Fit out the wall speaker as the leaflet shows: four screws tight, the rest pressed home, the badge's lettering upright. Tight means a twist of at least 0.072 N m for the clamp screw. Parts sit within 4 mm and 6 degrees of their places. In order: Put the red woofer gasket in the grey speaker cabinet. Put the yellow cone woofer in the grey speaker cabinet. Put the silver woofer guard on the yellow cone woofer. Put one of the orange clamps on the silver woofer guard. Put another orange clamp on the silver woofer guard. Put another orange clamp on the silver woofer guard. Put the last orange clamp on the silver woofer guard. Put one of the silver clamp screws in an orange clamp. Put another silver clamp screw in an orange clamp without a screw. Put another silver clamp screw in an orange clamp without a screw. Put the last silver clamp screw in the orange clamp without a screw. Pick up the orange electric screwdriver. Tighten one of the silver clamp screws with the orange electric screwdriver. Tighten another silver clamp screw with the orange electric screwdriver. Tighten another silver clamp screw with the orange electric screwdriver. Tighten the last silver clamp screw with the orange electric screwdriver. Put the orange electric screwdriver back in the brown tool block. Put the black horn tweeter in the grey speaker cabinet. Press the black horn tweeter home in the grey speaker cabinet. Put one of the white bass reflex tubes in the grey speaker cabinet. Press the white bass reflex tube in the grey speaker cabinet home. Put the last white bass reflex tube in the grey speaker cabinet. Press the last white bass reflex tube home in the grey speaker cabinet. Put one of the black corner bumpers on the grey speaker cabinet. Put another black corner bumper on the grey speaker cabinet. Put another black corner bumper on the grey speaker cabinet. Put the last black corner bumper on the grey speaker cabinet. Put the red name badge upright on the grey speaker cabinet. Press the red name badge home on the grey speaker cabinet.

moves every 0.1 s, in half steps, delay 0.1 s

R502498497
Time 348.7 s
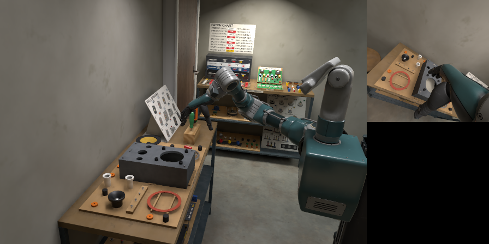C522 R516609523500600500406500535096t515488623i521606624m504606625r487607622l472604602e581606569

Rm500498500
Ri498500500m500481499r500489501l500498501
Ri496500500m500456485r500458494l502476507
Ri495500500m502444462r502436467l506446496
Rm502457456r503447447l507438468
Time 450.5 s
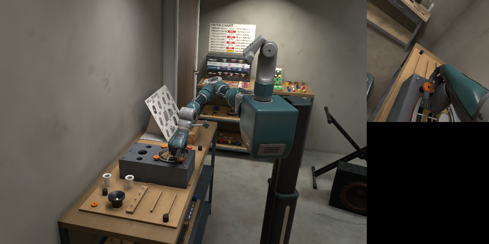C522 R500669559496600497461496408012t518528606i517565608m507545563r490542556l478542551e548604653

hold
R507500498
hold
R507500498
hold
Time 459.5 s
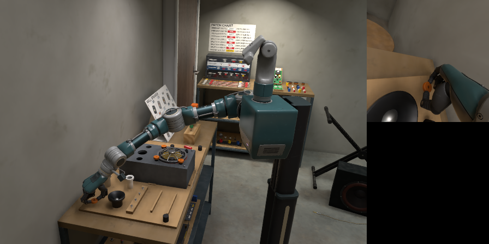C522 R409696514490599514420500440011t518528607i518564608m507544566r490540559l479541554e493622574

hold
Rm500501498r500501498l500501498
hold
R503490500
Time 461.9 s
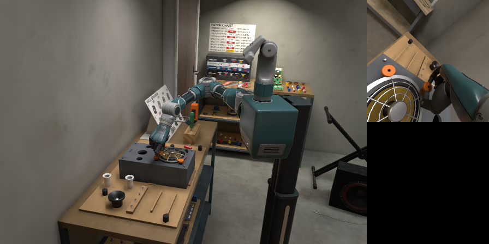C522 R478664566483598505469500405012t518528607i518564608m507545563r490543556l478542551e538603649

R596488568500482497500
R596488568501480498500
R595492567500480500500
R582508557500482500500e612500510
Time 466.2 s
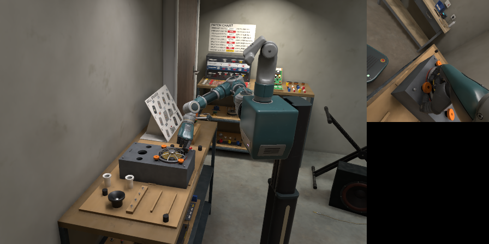C522 R507670588483599501494500400019t517523606i517571608m506544574r490540565l479539558e577602658

R480456477500496497500i500495500m500500501
R461454459499496494500i500495500
R437468438501494493500t500501500i500496500
R423488424501494493500t500502500e368500480
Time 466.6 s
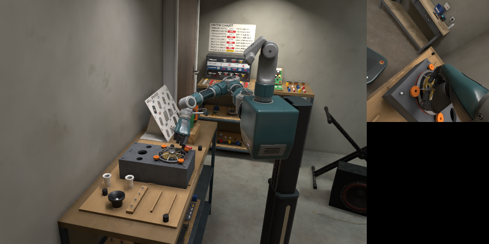C522 R502663583485599500497499400014t517526606i517566608m506544574r490540566l479539559e571602658

R416498413501494496500i500499500
R417498412501496496500i500497499m500500499
R420496414501496496500i500499500m501500500
R422494415500494497500t500501500i500498500m500500499
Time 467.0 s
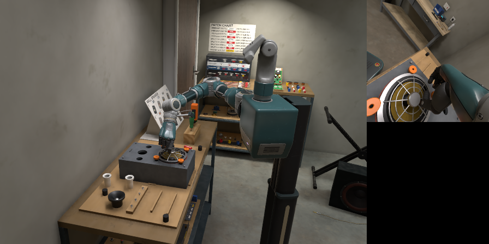C522 R485662566490599500501500400011t517528606i518564607m506544574r490540566l479539559e544603652

R422500418500494497500i500501500m500500501e392484433
R422508418499494494500i500501500e399486425
R423530424499494494500e408504420
R430556427499494494500e421530420
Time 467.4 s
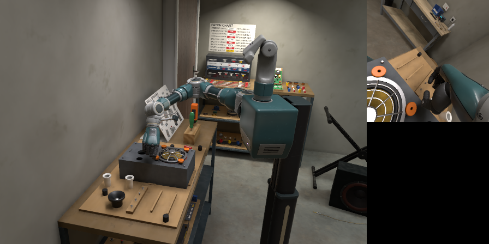C522 R469663550494600500505500400010t517529606i518564608m506543574r490540566l479539559e521601638

R447584445501494496500e439542429
R467598461501494496500e457552441
R485598480501494496500e477556459
R495584491500496497500e485548468
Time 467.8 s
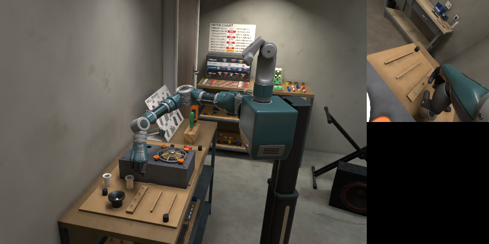C522 R458680540499600500509500400010t517529606i518565608m506543575r490540566l479539559e507609623

R501562496
R502538497500498500500
R502516497
hold
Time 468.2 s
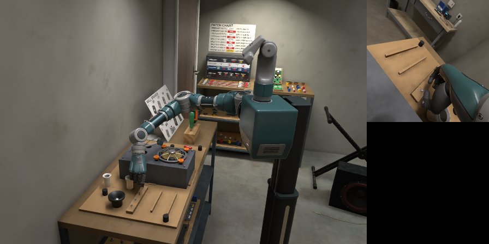C522 R458691539500600500512500401010t517529606i518565608m506543575r490540566l479539559e505616619

R503500500
hold
hold
hold
R501512498
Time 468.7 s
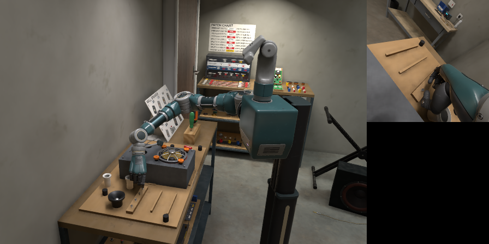C522 R458691540500600500512500401010t517529606i518565608m506543575r490540566l479539559e505617619

R502524501
R502528501
R499522502
R501514498
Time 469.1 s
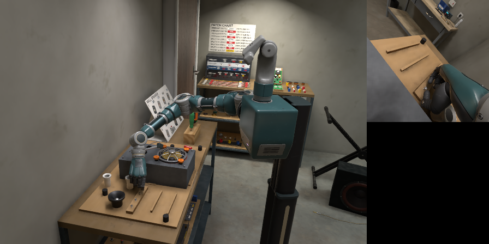C522 R458696540500600500512500401010t517529606i518565608m506543575r490540566l479539559e506619618

hold
hold
Rt500502500i500497500
Rt500505500i500495500
hold
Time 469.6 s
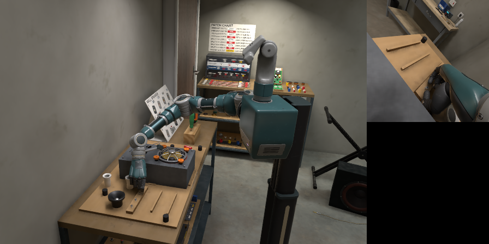C522 R458697540500600500512500401009t517530606i518563608m506543575r490540566l479539559e506620617

Ri501495500
Ri501495500
Rt501501500i501495500
Rt500502500i500495500
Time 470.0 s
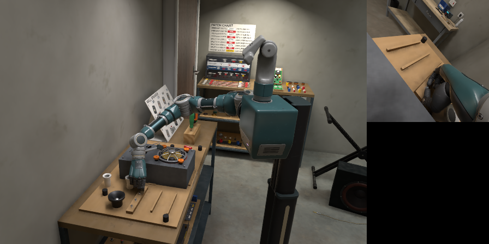C522 R458697540500600500512500401001t517534606i519557608m506543575r490540566l479539559e506620617

Rt500503500i500495500
Rt500503500i500496500
Rt500500499i500499499m500500499
R503500500m500500498r500501498l500501499
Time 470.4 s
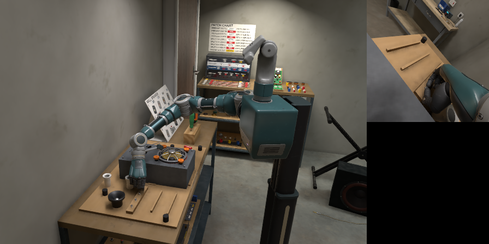C522 R458697540500600500512500401000t517535607i519554609m506543575r490540566l479539559e506620617

Rm500500497l500501498
Rt500502499i500498499m500500497r500501498
Rr500500498
Rl501500499
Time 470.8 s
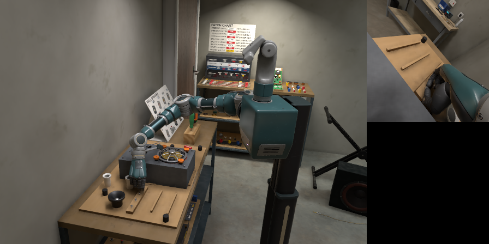C522 R458697540500600500512500401000t517535606i519554608m506543571r490541564l478540558e506620618

R501492498m500500499
R501484498t501502499
R501476498
R504474498
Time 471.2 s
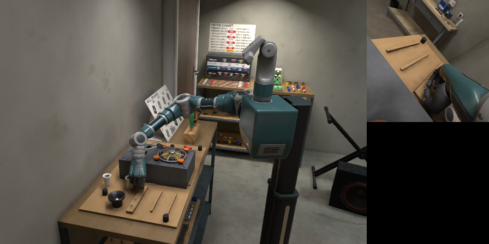C522 R458694540500600500512500401000t518535606i519554608m506544570r490541563l479540557e506619618

R502476497
R502480497
R501488498
hold
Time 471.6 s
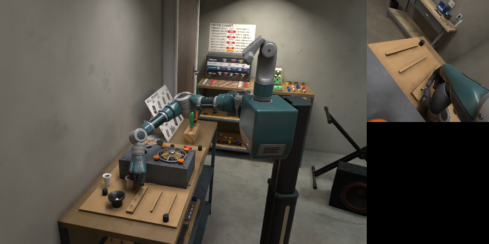C522 R458691540500600500512500401000t518535606i519554608m506544570r490541563l479540557e506617619

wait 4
R504498498
hold
hold
hold
R504488498500502500500e497488500
R504472498503508500500
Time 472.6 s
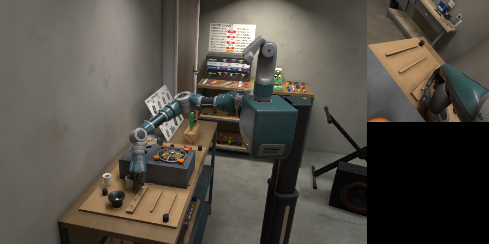C522 R458691540500600500512500401000t518535606i519554608m506544570r490541563l479540557e506617619

R504442498506516499500
R504420501506522499500
R510404516508528499500
R520404533510532497500e527434544
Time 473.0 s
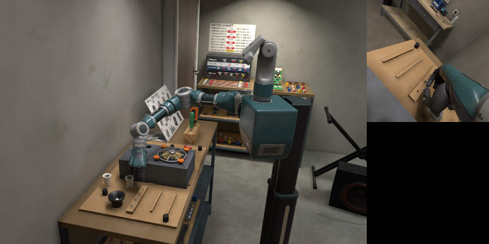C522 R458681540501600502502502400000t518535606i519554608m506544570r490541563l479540557e507610622

R531418555508534496500e545438556
R541436571508532496500
R545456579508530496500
R540468575507526495500
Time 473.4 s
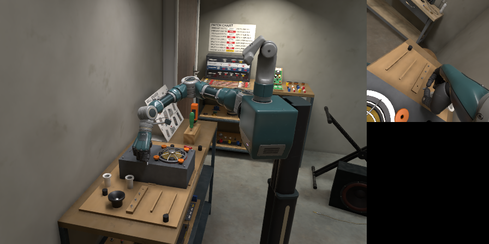C522 R464664551504600508480508402000t518535606i519554608m506544570r490541563l479540557e515598633

R533484562507522495500
R527496544505518497500
R517508524504512498500
R509516512502508497500
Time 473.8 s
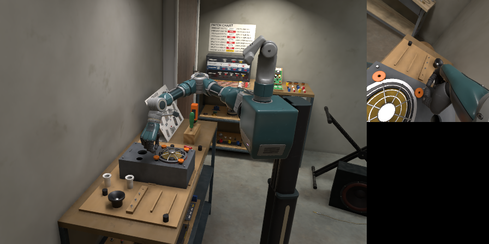C522 R471660564508599510465512407000t518535606i519554608m506544570r490541563l479540557e527596642

R503514502
hold
R502498497502500501500
hold
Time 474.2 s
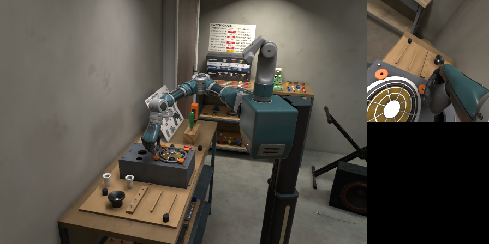C522 R471663566510599511461514409000t518535606i519554608m506544570r490541563l479540557e528597643

hold
hold
R501504498
R501508498
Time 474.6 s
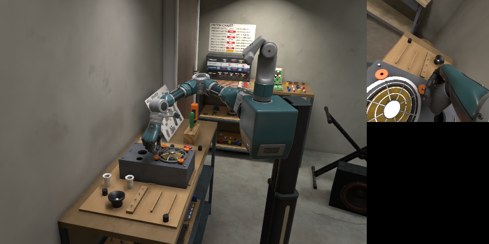C522 R471663566509599512461514409000t518535606i519554608m506544570r490541563l479540557e528597643

R501508498
R501506496
hold
R502502497
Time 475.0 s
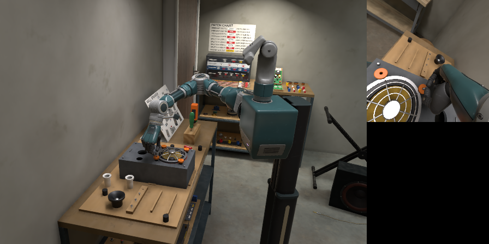C522 R471664566509599512461514409000t518535606i519554608m506544570r490541563l479540557e527597643

hold
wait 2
R502506497
R502514497
R502518497
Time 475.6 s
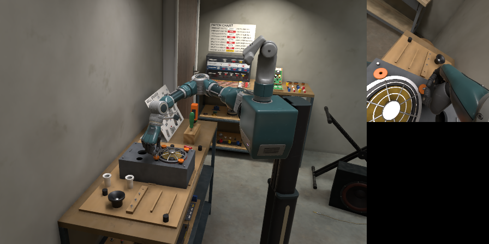C522 R471665565509599512461514409000t518535606i519554608m506544570r490541563l479540557e527598643

R501514498
R501508498
hold
hold
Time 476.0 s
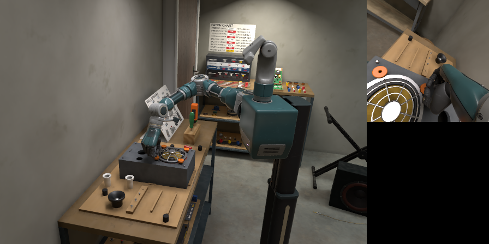C522 R471668566509599512461514409000t518534606i519553608m506544570r490541563l479540557e527599642

Rt499503499i500499500
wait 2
Rt500502499
Rt500501500
Rt500499500i500501500
Rt500498500i500502500
Rt501497500i500503500
Rt500497500i499503500
Rt500495500i499509500m500500502r500500502l500500501
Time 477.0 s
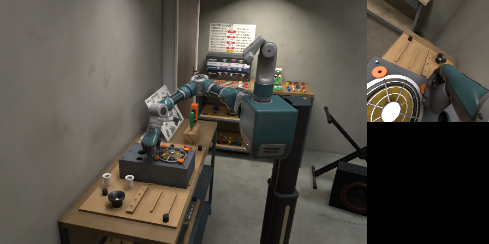C522 R471668565509599512461514409003t518532607i519556608m506543570r490541563l479540557e527599642

Rt500497500l500500502
Rt500499500m500500502r500500502
Rt500501500m500500502r500500502
R504496498i499501500m500500502l500500501
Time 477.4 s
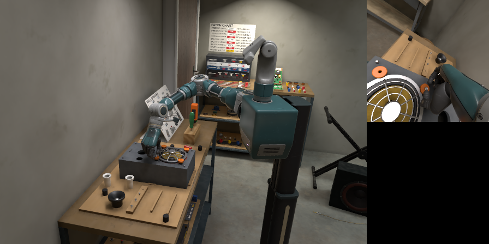C522 R471668565509599512461514409009t517529607i518564608m506543572r490541565l479539558e527599642

R502488497499502502500
R499476494499506502500t500499500i500501500e505490504
R495468483498508503500e498486499
R489468469496512502500e489482491
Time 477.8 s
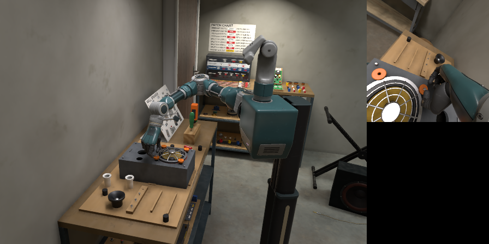C522 R471665565509599511459513410009t517530607i518565608m507543574r490540566l479539559e527598643

R482492445495514503500
R473516428496516505500
R469536417496516505500
R466544414496516505500
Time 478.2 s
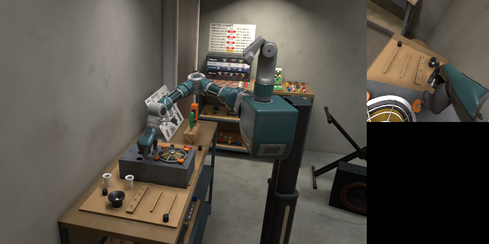C522 R466665554507600507450510414010t517529607i518565608m506543574r490540566l479539559e521596638

R467550413495516506500
R468556414494516508500e444524435
R473566425494518508500e451530439
R479576440495518506500
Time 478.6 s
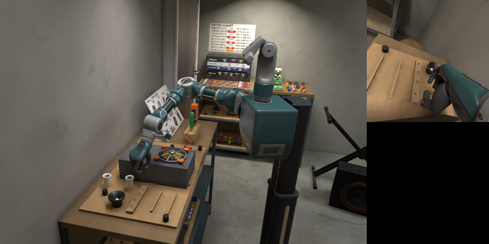C522 R458675537504600503441505420010t517529607i518565608m506543574r490540566l479539559e509599626

R487574462495516506500
R495564478497512508500
R499546492498510506500
R501528496
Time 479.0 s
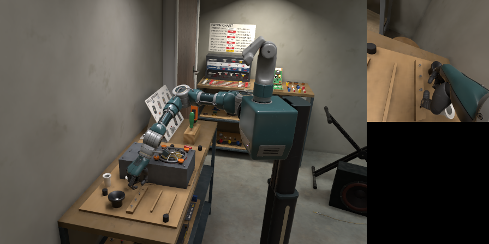C522 R456689530501600500433501426010t517529607i518565608m506543574r490540566l479539559e503608617

R501512498
R501504498
hold
hold
hold
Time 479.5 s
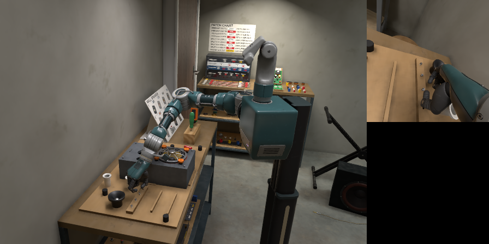C522 R455692529500600500432500427010t517529607i518565608m506543574r490540566l479539559e503611617

R503510500
R502520501
R502526501
R501522498
R501514498
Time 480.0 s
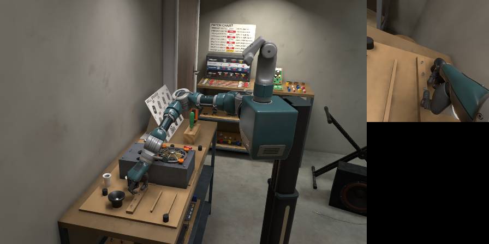C522 R455695530500600500432500427010t517529607i518565608m506543574r490540566l479539559e503613616

hold
hold
Rt500503500i500497500
Rt500505500i500495500
Ri500495500
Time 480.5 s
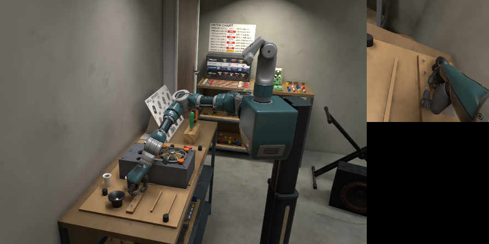C522 R455697530500600500432500427010t517529607i518564608m506543574r490540566l479539559e503614616

Ri501495500
Rt500502500i501495500
Ri501495500
Rt500502500i500495500
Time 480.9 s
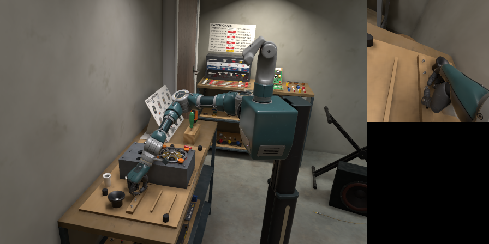C522 R455697530500600500432500427002t517534607i519558608m507543574r490540566l479539559e503614616

Rt500503500i500495500
Ri500496499
Rt500500498i500498498m500500499r500500499
Rm500500498r500500498l500500499
